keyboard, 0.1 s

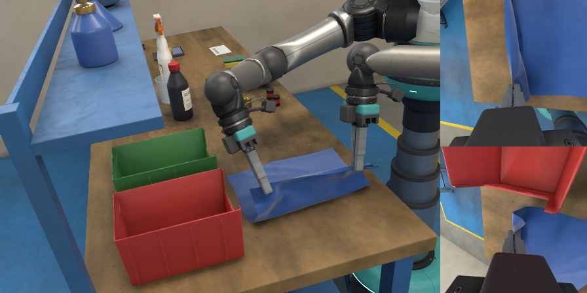R 33 538 716, 31 89 -34, -25 42 87, 2. L 241 543 776, -10 95 -29, -27 26 93, 2. Camera 622, -6 51 86, 99 12 0

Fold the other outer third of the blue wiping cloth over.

R> x2
